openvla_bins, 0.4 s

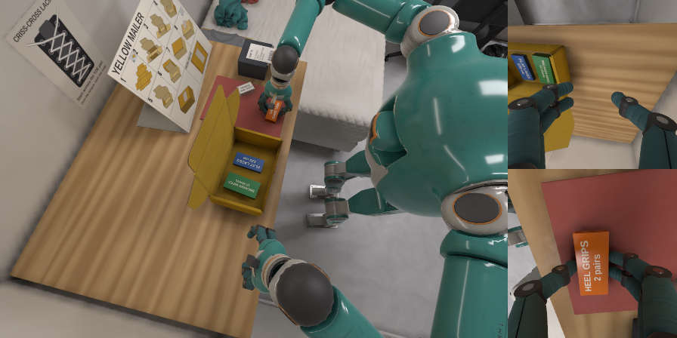R 73 -217 846, -5 34 94, -95 -30 6, 39, tips 0 -28 146, 12 28 147, -12 28 147. L -6 187 518, -30 11 95, -32 92 -21, 50, tips 0 34 145, 12 -33 147, -12 -33 147. Base. Camera 741, 5 -34 -94

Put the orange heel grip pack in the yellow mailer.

128 128 128 128 128 128 41 128 140 123 128 120 125 128 119 125 128 128 128 128 128 128 102 128 128 128 128 128 128 128 128 128 128 128 128
